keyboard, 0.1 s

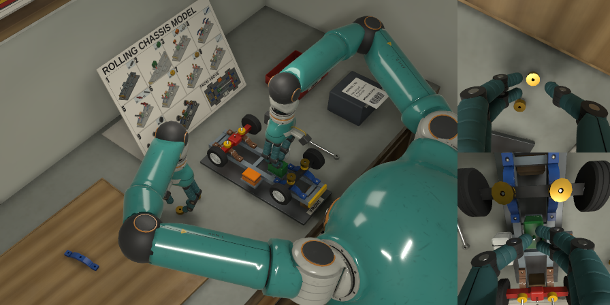R 112 1204 1071, -1 100 0, -62 0 -79, 4, tips 0 -11 145, 12 10 147, -12 10 146. L -140 1268 984, 0 100 0, -94 0 34, 29, tips 0 23 146, 12 -23 147, -12 -23 147. Base. Camera 1315, -1 74 67, 100 1 0

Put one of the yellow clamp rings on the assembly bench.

R> z9 L> d1 r15 w2 e2
